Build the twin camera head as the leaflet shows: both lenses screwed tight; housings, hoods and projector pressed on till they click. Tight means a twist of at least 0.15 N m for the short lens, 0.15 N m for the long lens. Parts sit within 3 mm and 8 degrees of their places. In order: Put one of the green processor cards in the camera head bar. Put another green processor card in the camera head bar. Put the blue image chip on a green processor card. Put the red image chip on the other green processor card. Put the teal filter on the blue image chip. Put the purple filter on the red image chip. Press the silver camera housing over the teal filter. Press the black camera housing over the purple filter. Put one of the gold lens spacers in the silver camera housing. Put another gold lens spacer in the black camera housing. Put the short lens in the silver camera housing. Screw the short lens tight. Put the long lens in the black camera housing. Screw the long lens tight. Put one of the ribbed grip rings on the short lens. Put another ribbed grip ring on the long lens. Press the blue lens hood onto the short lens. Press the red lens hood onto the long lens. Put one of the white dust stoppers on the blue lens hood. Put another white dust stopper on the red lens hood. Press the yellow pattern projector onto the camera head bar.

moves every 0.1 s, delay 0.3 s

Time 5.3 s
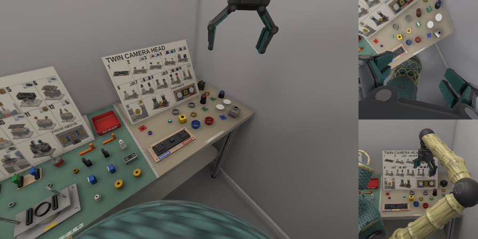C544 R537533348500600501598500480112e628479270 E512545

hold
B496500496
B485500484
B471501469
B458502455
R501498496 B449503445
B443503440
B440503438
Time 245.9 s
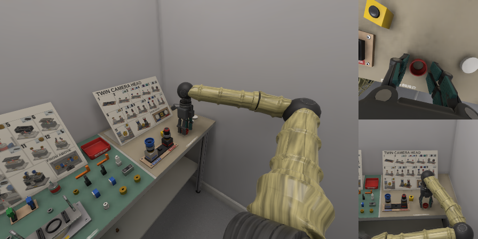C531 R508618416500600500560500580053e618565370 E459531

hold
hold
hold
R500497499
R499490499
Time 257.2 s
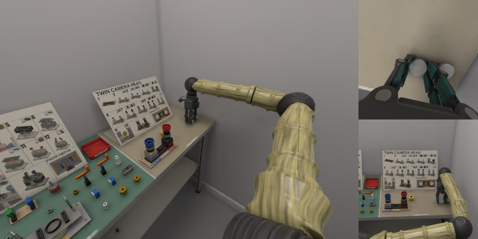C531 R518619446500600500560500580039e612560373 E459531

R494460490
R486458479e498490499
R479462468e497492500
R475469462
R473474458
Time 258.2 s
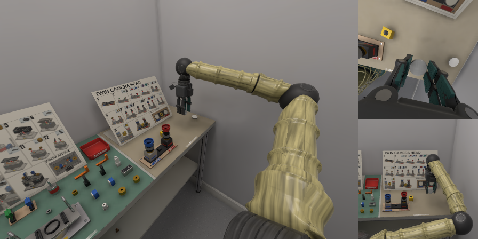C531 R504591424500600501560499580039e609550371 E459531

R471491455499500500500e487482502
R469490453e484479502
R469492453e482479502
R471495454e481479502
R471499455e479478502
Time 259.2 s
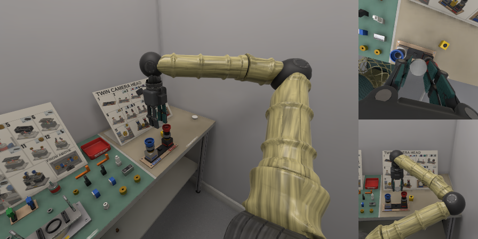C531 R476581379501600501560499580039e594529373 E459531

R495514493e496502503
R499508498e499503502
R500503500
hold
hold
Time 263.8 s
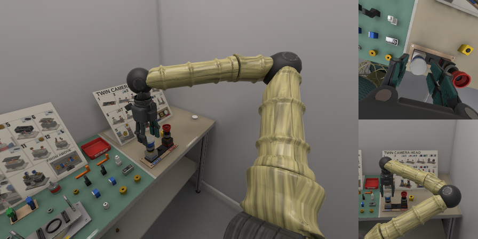C531 R468591364500600500560500580054e587526375 E459531

R528494546e524523498
R529499547e523523498
R529502546e520522498
R530504547e518521498
R529506547e516520498
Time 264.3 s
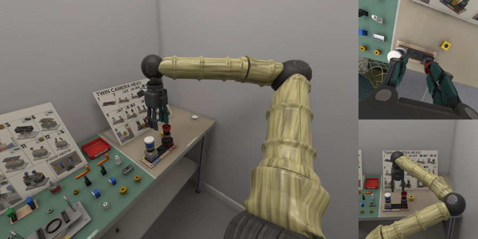C531 R477583379499600499560501580054e597533373 E459531

R529506547e512518499
R529508547e511517499
R529510546e509515499
R529511546e508514499
R528512546e506513500
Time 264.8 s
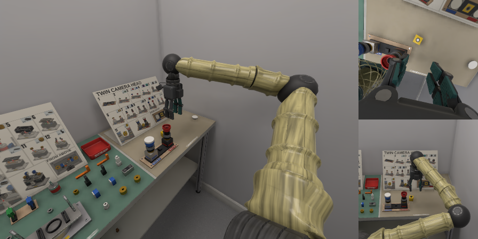C531 R492585405499600499560501580054e607545372 E459531

R528514545
R528516545
R527517545
R526520544
R525523541
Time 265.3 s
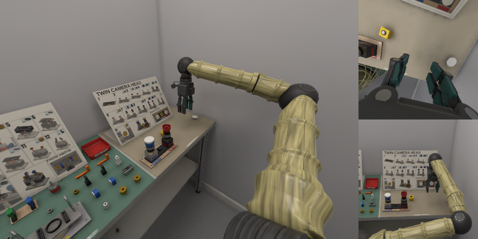C531 R509592432500600499560501580054e611552372 E459531

R522527536
R517527529
R510524517
R504516507e502510501
R500508501e502506500
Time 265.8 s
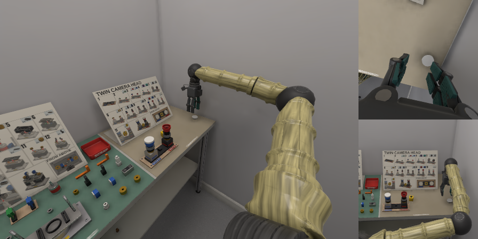C531 R523604455500600499560501580054e609554373 E459531

Re501503500
R497497498501500500500
R497498497
hold
hold
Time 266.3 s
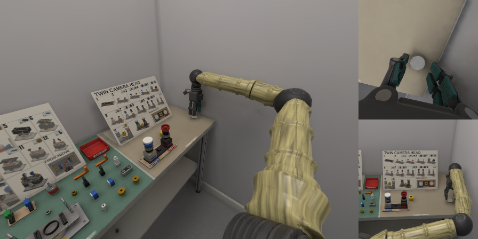C531 R525612459500600500560500580054e607557373 E459531

hold
hold
R500508500
R501515500
R501518500
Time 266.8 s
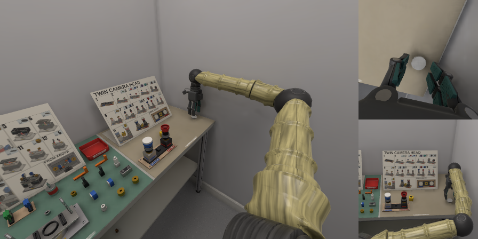C531 R523612458500600500560500580054e607557372 E459531

R501516500
R501512501
R502506501
R501502501
hold
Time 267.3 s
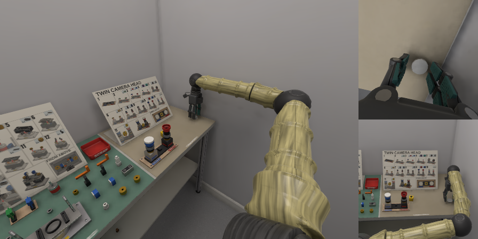C531 R525618459500600500560500580054e609558374 E459531

R499499499
R499498498500500500479
hold
R498498498
hold
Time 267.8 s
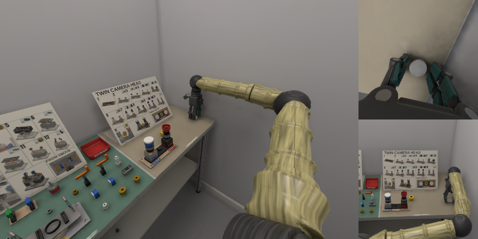C531 R525620460500600500560500580054e609559374 E459531

R498497498
R499491498500500500493
R498483497500500500504
R495471492
R491463485
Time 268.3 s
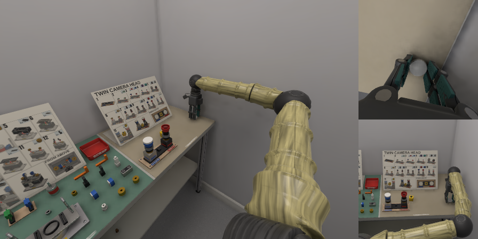C531 R524619458500600500560500580039e608559373 E459531

R486462476
R482465468
R478470463e503497497
R476475460e502498498
R476480458e502498498
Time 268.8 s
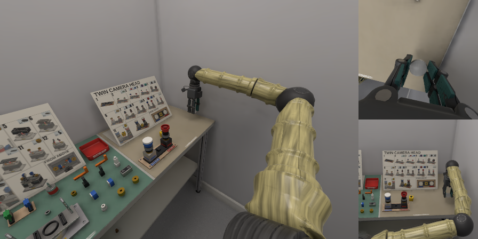C531 R520604452500600500560500580039e608555371 E459531

R476482458e502498498
R476485458499500500500
R476488458
R477491458
R475491457
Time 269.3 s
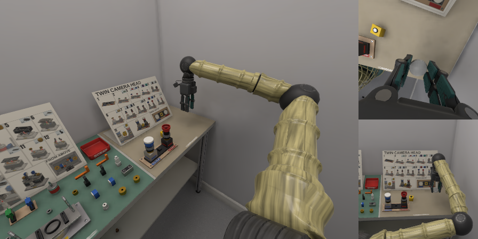C531 R511591434500600501560499580039e610552371 E459531

R473491455
R473492454e490487502
R474495455e489488503
R476498459499500500500e488486502
R479500465e488487502
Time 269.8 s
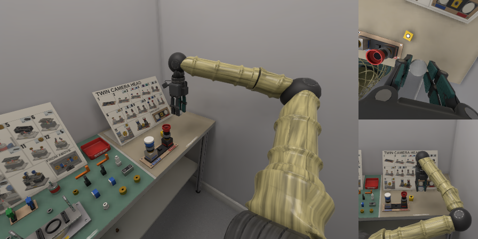C531 R497584409500600501560499580039e608545371 E459531

R482502471
R488505481
R494508490
R498506496
hold
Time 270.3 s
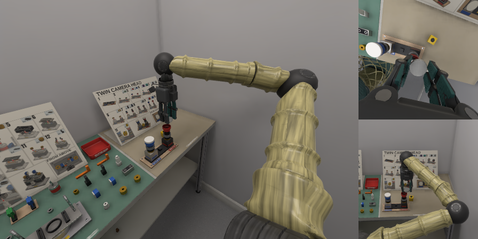C531 R486583389501600501560499580039e603538372 E459531

hold
hold
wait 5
R500502500
R500504500
R499505500
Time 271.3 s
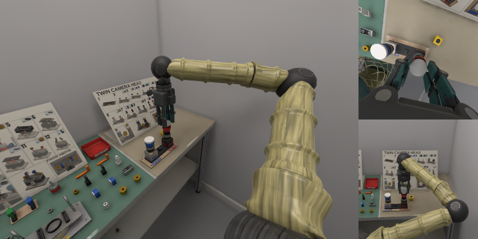C531 R484585386500600500560500580039e602538372 E459531

R499504500
R500504499
R500504499
R500504500
R499503500
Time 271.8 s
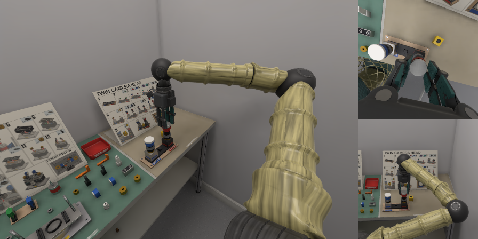C531 R484587386500600500560500580039e602538373 E459531

hold
hold
R500501499500500500510
R500501499500500500509
hold
hold
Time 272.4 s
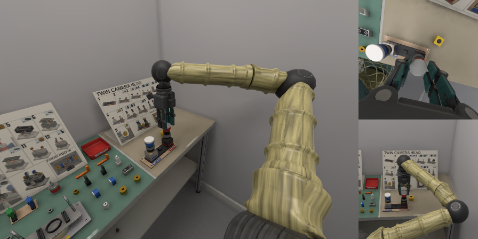C531 R484589386500600500560500580039e602539373 E459531

R499498500
R499491501
R499483504500501500496
R495479516500503500500
R490481529500505500500e485487503
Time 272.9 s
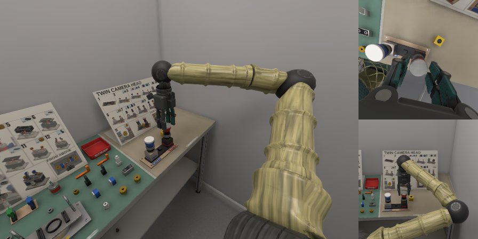C531 R484589386500600500560500580048e602539373 E459531

R487495539500506500500e482492507
R487512540501506500500e482497509
R490531533501506500500e486504509
R493543523501507500500e492511509
R497547513501507500500
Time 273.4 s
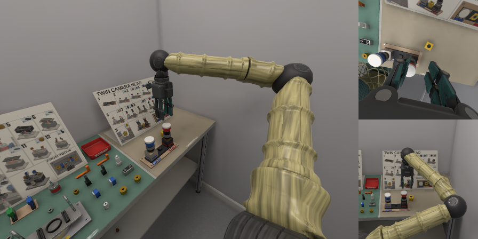C531 R481581398500600499565501576044e597534374 E459531

R499544506501506500500
R499534502501504500500
R499522500
R500510499501501501500
R500503499
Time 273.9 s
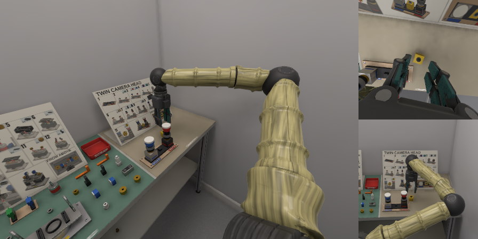C531 R477602409501600499574500568044e592538378 E459531

hold
hold
hold
hold
R500508499
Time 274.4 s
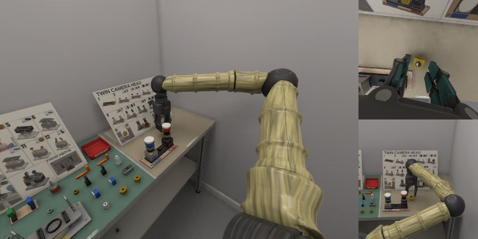C531 R477608409500600500575500566044e592540379 E459531

R500516499
R501519500e500508503
R500516500e500508503
R500510500500500500500e499505502
R499505499
hold
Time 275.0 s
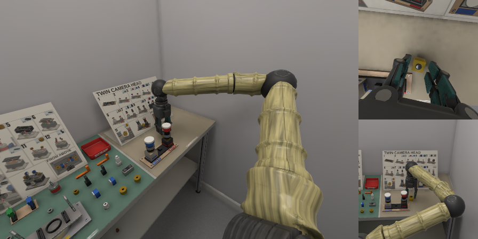C531 R477614409500600500575500566044e592541379 E459531

R500500499
R500500500500500500472
hold
hold
R500499499
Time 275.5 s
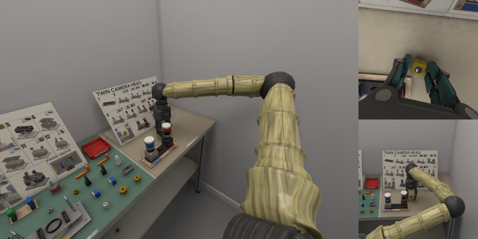C531 R477617409500600500575500566044e592543380 E459531

R500497499
R500490499
R499482499500501500500
R499474499500505500500
R499470499500511500500
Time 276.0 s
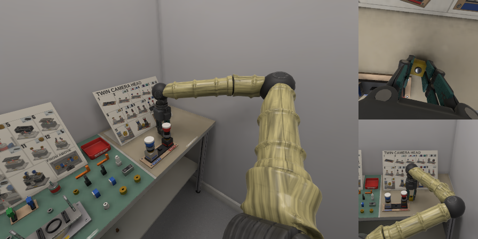C531 R477616409500600500575500566029e592543380 E459531

R500469497500515500500e500491496
R500471496500518499500e500491496
R500472494500519499500e500489496
R499471492500519500500
R499471489500519500500
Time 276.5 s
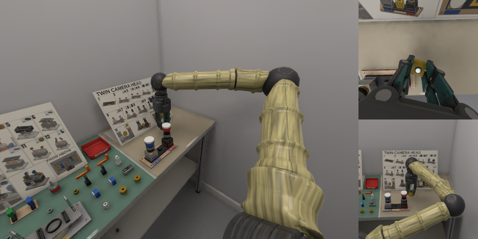C531 R477603409500600500584500555029e593538378 E459531

R499473488500519500500
R498475486500519500500
R499476483500519500500e500489494
R499478480500519499500e501490494
R498481477500519499500
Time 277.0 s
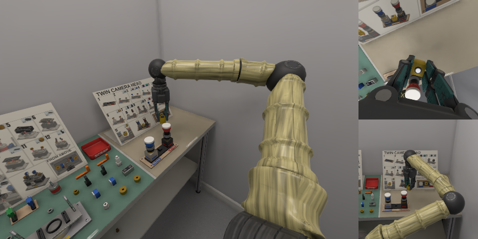C531 R477589404500600500598500522029e593532375 E459531

R498484476500519500500
R498486474500519500500
R499490473499519500500
R499495472499519500500e502493494
R498500472500519500500e502494495
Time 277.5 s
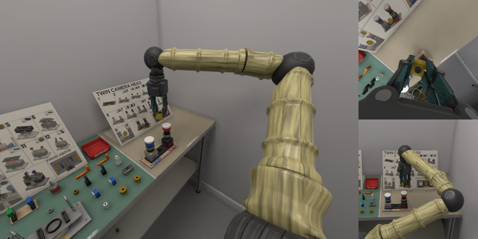C531 R477578393500600500599500486029e594525371 E459531

R498505473500519500500e501494496
R498514478500517500500e501497498
R499522486500515500500e501502501
R500529494499509500500
R500531498
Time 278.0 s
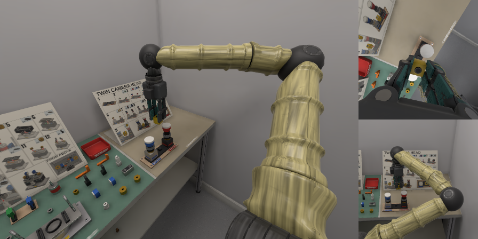C531 R476576379500600500588500452029e595520367 E459531

R499526500
R500517500
R500508499
hold
hold
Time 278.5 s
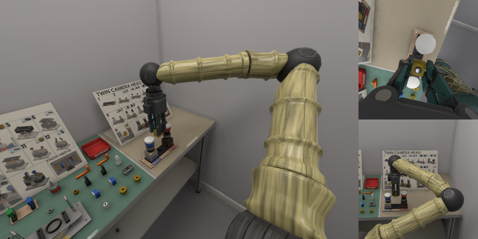C531 R476590375500600499580499440029e595523369 E459531

hold
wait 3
R500505500
R500511501e501506503
R500519501e500509505
R500524501e499509506
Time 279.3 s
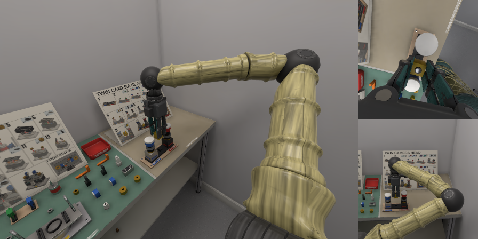C531 R476592375500600499580500440029e595523369 E459531

R500526500e499508505
R500525499e498508505
R500519499e499506504
R500513499e499504503
R499509500e499503502
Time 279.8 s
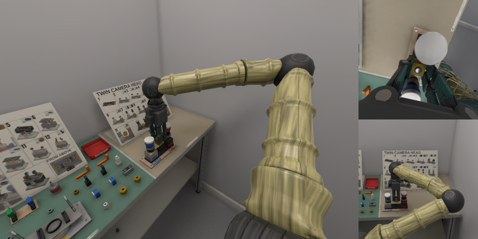C531 R476601376500600499580499440029e594527372 E459531

R500506500
R500505500
R500506500501500500500
hold
hold
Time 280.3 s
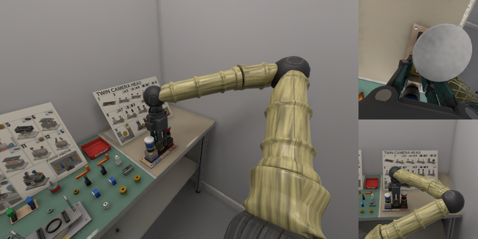C531 R476610375500600499580500440029e594529373 E459531

hold
R500501500
R500503500
R500504500
R500505500
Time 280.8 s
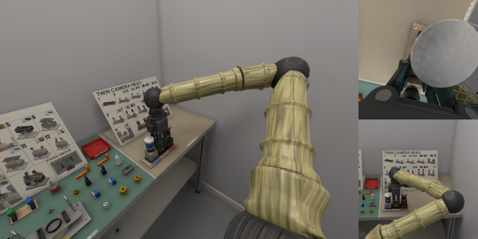C531 R476611375500600500580500440029e593529374 E459531

R500508500
R501510500
R501510501
hold
hold
hold
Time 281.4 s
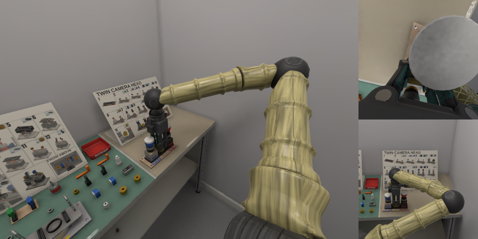C531 R476612376499600500580500440029e593530374 E459531

hold
R500507500
R500506500
R500504500
R500503500
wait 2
R500500500500500500500
hold
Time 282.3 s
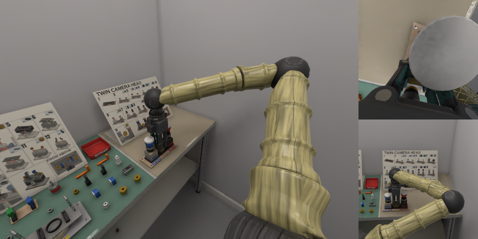C531 R476612375499600500580500440029e593529374 E459531

hold
hold
R500500500500500500510
R500500500500500500508
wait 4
R499497499
R499489499
R500478500500500499500
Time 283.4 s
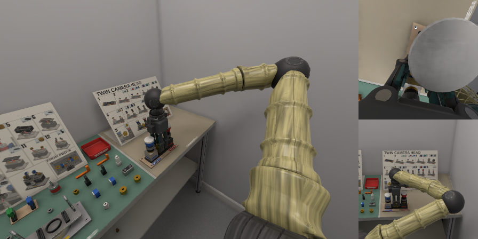C531 R476612375499600500580500440037e593529373 E459531

R500464499e503490493
R500453499500500500540e504489491
R500446499500500500540e504485489
R499445499500500500540e501483489
R499448498e500489493
